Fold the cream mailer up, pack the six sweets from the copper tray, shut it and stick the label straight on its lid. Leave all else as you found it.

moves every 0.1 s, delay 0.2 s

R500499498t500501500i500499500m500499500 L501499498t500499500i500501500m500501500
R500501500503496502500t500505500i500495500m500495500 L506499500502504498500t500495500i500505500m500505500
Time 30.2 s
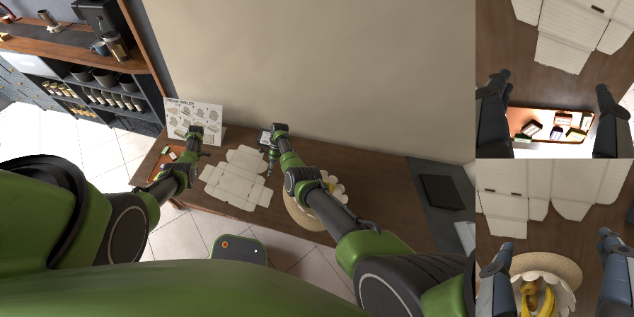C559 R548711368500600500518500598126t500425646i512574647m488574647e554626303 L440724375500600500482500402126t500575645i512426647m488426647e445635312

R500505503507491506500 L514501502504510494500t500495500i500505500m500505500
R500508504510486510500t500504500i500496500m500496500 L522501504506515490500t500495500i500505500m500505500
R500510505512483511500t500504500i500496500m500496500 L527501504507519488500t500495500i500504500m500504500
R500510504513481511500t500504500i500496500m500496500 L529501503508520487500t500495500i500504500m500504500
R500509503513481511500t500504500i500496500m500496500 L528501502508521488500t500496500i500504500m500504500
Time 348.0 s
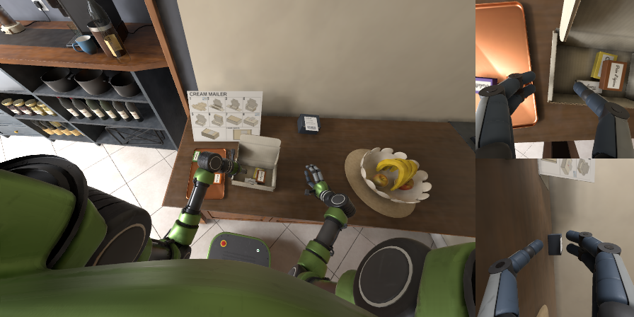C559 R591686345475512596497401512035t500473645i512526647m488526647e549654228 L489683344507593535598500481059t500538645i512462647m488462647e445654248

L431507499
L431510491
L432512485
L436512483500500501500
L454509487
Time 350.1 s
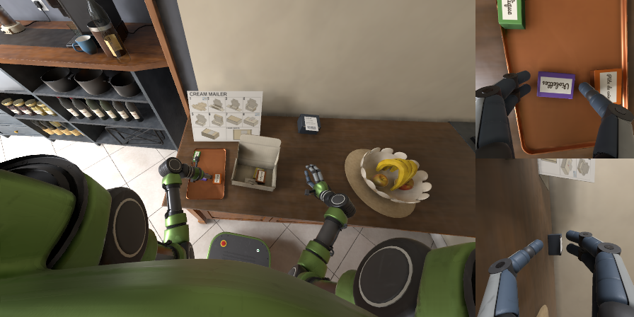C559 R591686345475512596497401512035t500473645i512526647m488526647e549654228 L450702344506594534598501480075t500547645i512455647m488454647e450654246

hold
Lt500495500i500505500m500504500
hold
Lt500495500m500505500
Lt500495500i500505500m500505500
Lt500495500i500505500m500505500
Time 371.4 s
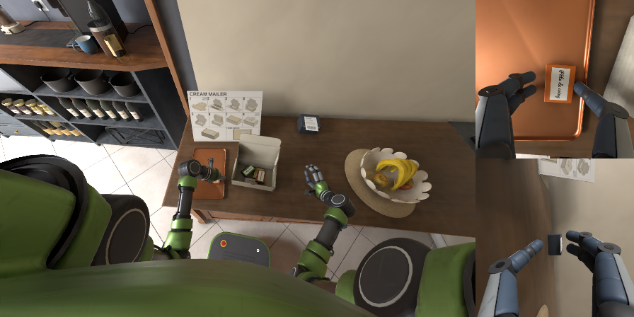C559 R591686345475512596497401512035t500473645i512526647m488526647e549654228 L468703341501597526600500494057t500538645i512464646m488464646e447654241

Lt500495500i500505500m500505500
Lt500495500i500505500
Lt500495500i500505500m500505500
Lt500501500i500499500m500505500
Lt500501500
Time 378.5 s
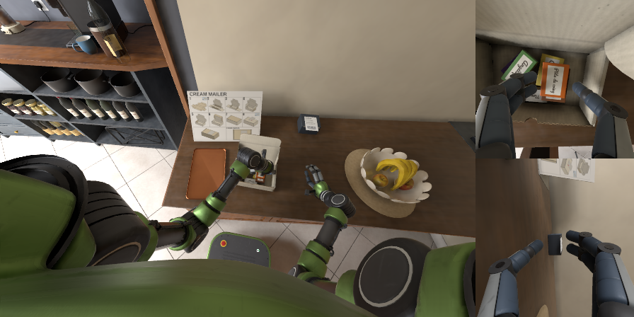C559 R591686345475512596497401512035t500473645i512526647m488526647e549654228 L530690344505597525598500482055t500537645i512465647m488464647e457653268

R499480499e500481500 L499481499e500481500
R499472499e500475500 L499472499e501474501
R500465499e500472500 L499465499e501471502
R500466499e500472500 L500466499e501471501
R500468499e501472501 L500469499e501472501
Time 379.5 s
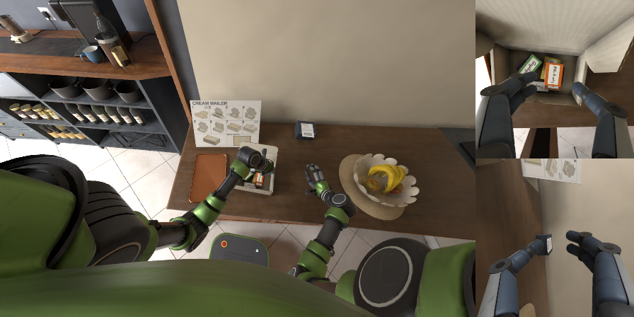C559 R591684345475512596497401512035t500473645i512526647m488526647e548655228 L530688344505597525598500482055t500537645i512465647m488464647e457655268

R499472499e501472501 L499472499e500472500
R499473499e501472501 L499473499e500472500
R500476499e501472501 L499477499e500472500
R500483499e501477501 L499484499e500477500
L499491499
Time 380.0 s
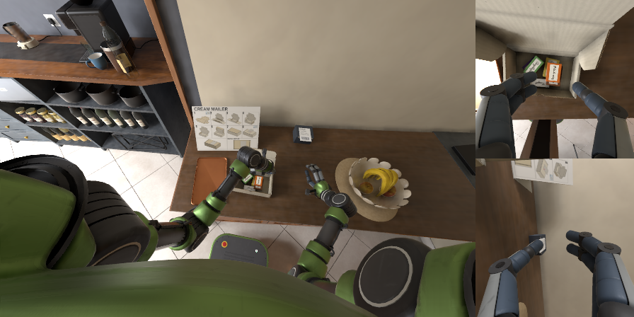C559 R591684345475512596497401512035t500473645i512526647m488526647e548655227 L530688344505597525598500482055t500537645i512465647m488464647e457655268

hold
hold
hold
R477494504494503500500t500493500i500507500m500507500 L481499501496500494500t500495500i500505500m500505500
R456490509489507500500 L463500502492500487500
R438485514484510499500i500506500m500506500 L447501503489500481500t500495500i500505500m500505500
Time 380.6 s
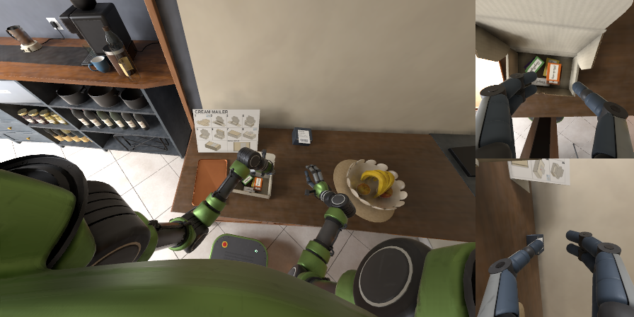C559 R591686345475512596497401512035t500473645i512526647m488526647e549654228 L530690344505597525598500482055t500537645i512465647m488464647e457653268

R434483516483512499500 L442501502489501479500t500495500i500505500m500505500
R434482516483512499500 L441502502489501479500t500496500i500505500m500505500
R436482517483512499500 L442503502489501479500t500496500i500505500m500505500
R436482519483512500500 L443503502488500479500t500496500i500505500m500505500
R436482520482512500500 L444503502488500479500t500496500i500505500m500505500
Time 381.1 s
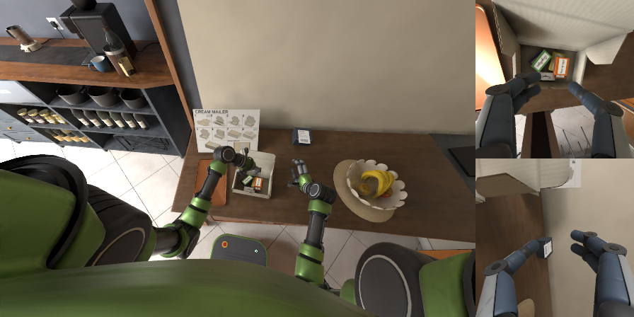C559 R568682351489533594499406533049t500466645i512533647m488533647e553654222 L511691345529595511595473483039t500529645i512472647m488472647e449655261

R435482520482512500500 L444505502488501479500t500496500i500505500m500505500
R434483519482511500500 L448509503489501479500t500496500i500505500m500505500
R434484518482511500500 L465522504490502479500t500496500i500505500m500505500
R436486518482511500500 L486536505492503479500t500496500i500505500m500505500
R445495518484510499500 L506549505494504480500t500496500i500505500m500505500
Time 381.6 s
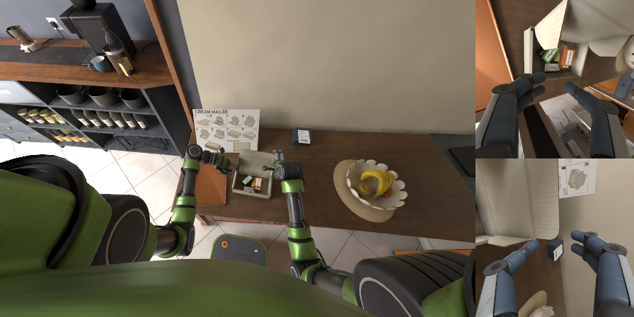C559 R545676358503553585505415553050t500466645i512533647m488533647e555655237 L491692346554584497584447488027t500523645i512479647m488479647e447655263

R457507517487508500500 L518556505496504482500t500496500i500505500m500505500
R474521514 L520554504498503486500t500496500i500505500m500505500
R487528510 L516547502499502491500t500496500i500505500m500505500
R496524505 L510532500t500496500i500505500m500505500
Lt500496500i500505500m500505500
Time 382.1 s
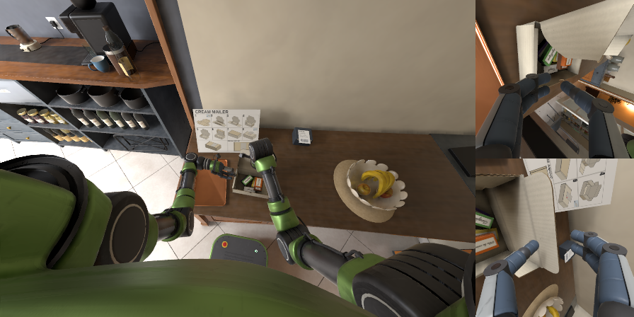C559 R524677365514569571513428568050t500466645i512533647m488533647e548651260 L493712348575565487564424490012t500517645i512487647m488487647e446651280

Lt500496500i500505500m500505500
Lt500496501i500505500m500505500
Lt500496501m500504500
Lt500495500
Lt500496499i500503499m500503499
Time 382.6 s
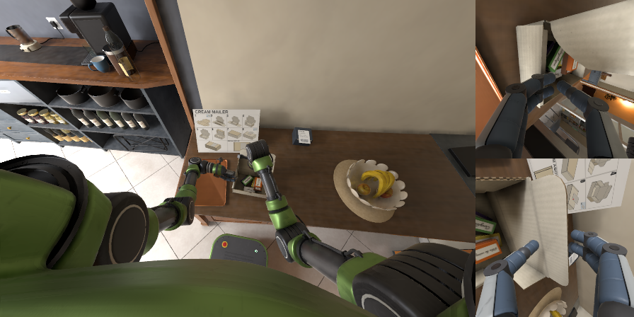C559 R523682366513570571513428568050t500466645i512533647m488533647e547651260 L494718348577563487562422489000t500511646i512494647m488494647e445650284

Lt500487493i500510495m500510495
R502499499 L502499499t500479487i500518491m500517491
Lt500473481i500523486m500523486
Lt500475483i500521487m500521487
hold
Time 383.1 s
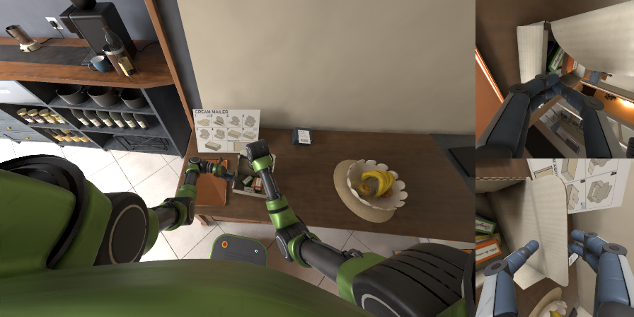C559 R524682366513570571513428568050t500466645i512533647m488533647e547651260 L494718348576563487562422489000t500503643i512499645m488499645e446650284

Lt500479486i500518489m500518489
hold
R500499499
Rt500505500i500495500m500495500 L501502499
L501507498
Rt500505500i500495500m500495500 L501512498
Rt500505500i500495500m500495500 L500514498
Rt500505500i500495500m500495500 L500512499
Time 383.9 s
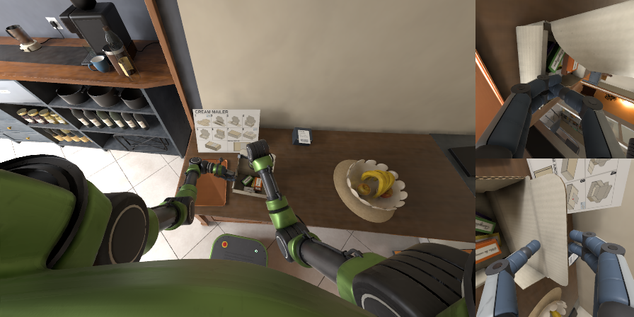C559 R524682366513570571513428568042t500470645i512529647m488529647e547651260 L495719348576563487562422489000t500500641i512502644m488502644e446650286

Rt500505500i500495500m500495500
Rt500505500i500495500m500495500 Lt500482488i500515491m500515491
Rt500505500i500495500m500495500 Lt500485491i500511494m500511494
Rt500505500i500495500m500495500 Lt500488494i500508496m500508496
Rt500505500i500495500m500495500 Lt500492496i500505498m500505498
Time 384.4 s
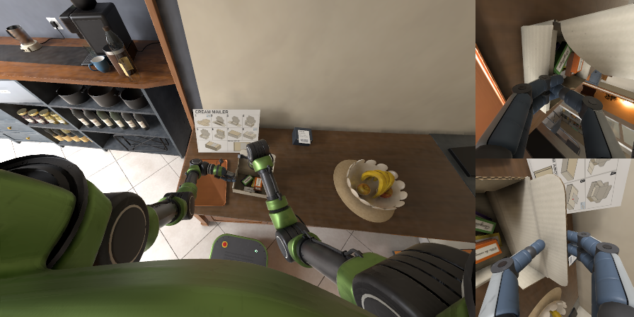C559 R524682367513569571513428568029t500477645i512523647m488523647e547651260 L495722349577563487562422489000t500499641i512504642m488505642e445649289

Rt500505500i500495500m500495500 Lt500495498i500502499m500502499
Rt500505500i500494500m500495500 L501503498t500498500i500500501m500499501
Rt500505500i500494500m500495500 Lt500501502i500497502m500496502
Rt500505500i500494500m500495500 Lt500501501
Rt500499500i500499500m500494500 Lm500497501
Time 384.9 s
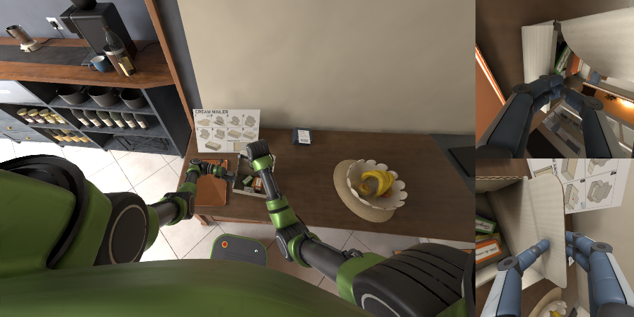C559 R524682367513569571513428568014t500485645i512516647m488516647e547651260 L495722349577563487562422489000t500502642i512504643m488504643e445649289

Rt500506497i500494497m500495498 Lt500499500i500498501
Rt500518491i500485493m500487494
Rt500529483i500478489m500480489 L501503498
Rt500528483i500478489m500479489 L500499498
Rt500525485i500478489m500479489 L499495498
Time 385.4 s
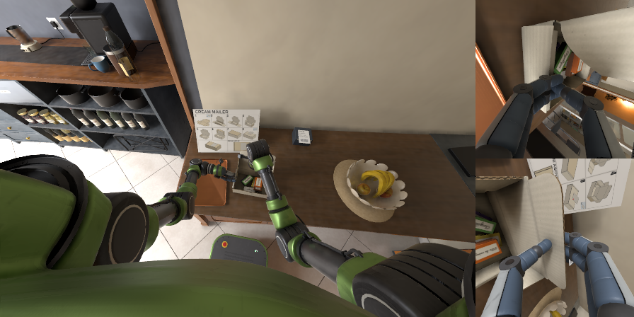C559 R524682367513570570513428569003t500490644i512510646m488510646e547651261 L494722349577563487562422489000t500503643i512504644m488504643e445649289

Rt500523487i500478488 L498494498
L496496498t500501501i500497501m500497501
Rm500479489 L497500498i500498500
L498504498t500501501
L499506498t500500501i500500499m500500499
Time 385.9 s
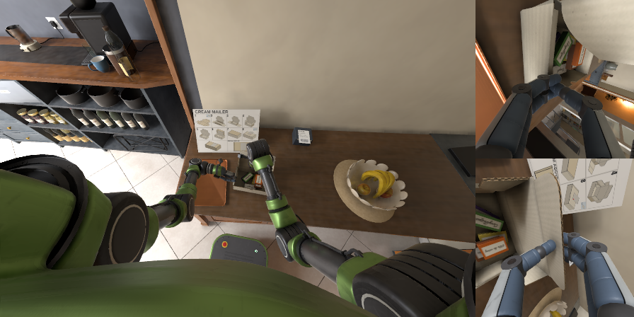C559 R524682366513570570513429569000t500494642i512509645m488509645e547651260 L493721348576563487562422490000t500501642i512501645m488501645e445649286

R501499498501500499500 L500506499t500499500i500501499m500501499
R500499494508500498500 L500505498i500501499m500501499
R499499489516500496500 Li500501500m500501500
R498500484522500496500 Lt500501500i500499501m500499501
R497501482525500495500t500521488i500478488m500479488
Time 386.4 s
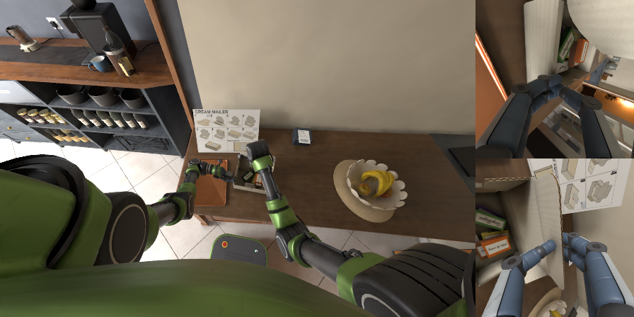C559 R524682366514569571513427568000t500494642i512509645m488509645e547651260 L493722348577563487562422489000t500501643i512503643m488502643e445649289

R497504481527500495500
R497508482527500495500
R498512483527500495500
R498516484527500495500
R499519485527500495500
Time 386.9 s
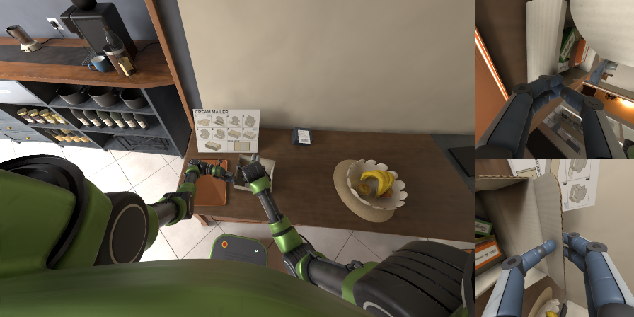C559 R523683361518542589508409542000t500493642i512509645m488509645e553655242 L493722348577563487562422489000t500503642i512504643m488504643e445649289

R500522487527499494500t500520489
R500525490526499494500
R500528494526499495500
R501530498525500495500t500517490i500477487m500477487
R502530502525500495500
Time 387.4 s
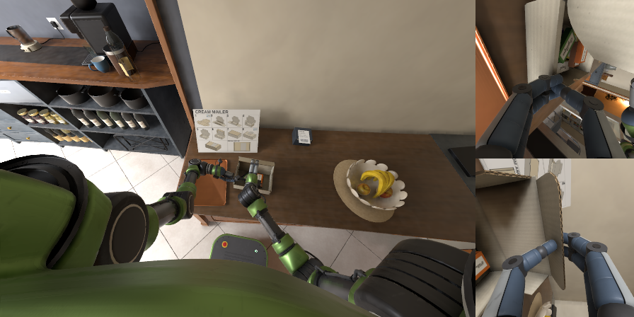C559 R522689356519502598500400502000t500495641i512509645m488509645e559655232 L493723349577563487562422489000t500502642i512503644m488503643e445648290

R503530506525500495500
R503529509523500495500t500519490i500479489m500479489
R503522507516499497500
R502514504t500521488m500480489
hold
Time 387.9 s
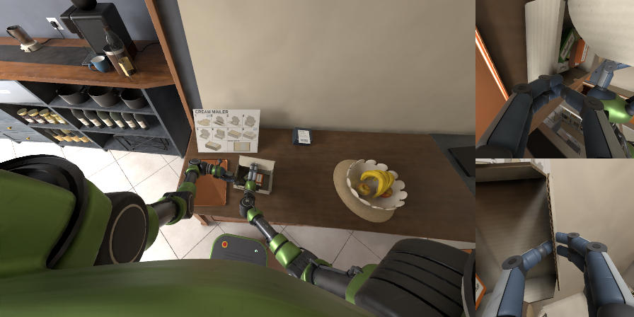C559 R522699358518467593493406468000t500493643i512508644m488507644e552655242 L493723349577563487562422489000t500502642i512503644m488503643e445648290

hold
hold
hold
hold
hold
hold
